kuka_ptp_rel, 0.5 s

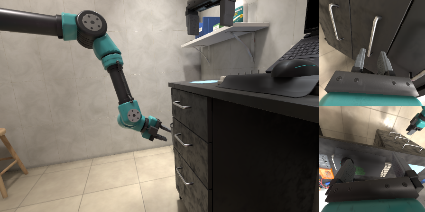R joints -4 40 97 -27 48 23, 660 -270 535, 0 0 -100, 0 100 0, 94. L joints -5 90 85 -5 -49 -112, 724 28 144, 80 -33 -50, 46 -19 87, 34. Camera 273 -581 428, 56 80 -20, 81 -58 -6

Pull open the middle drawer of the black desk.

L: PTP_REL {A1 0.11, A2 3.38, A3 -8.07, A4 -0.53, A5 4.67, A6 0.61}
